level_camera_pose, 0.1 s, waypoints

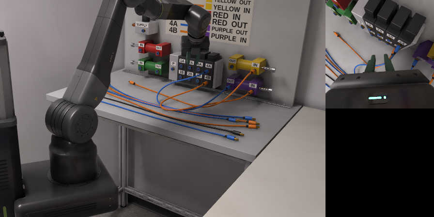R 140 403 1622, -2 87 50, 100 -1 4, 24. Base. Camera 565, 1 36 93, 100 -4 0
R535601656498587550600499504024 B500500500

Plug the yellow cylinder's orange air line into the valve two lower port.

R524604662491587549598500517024
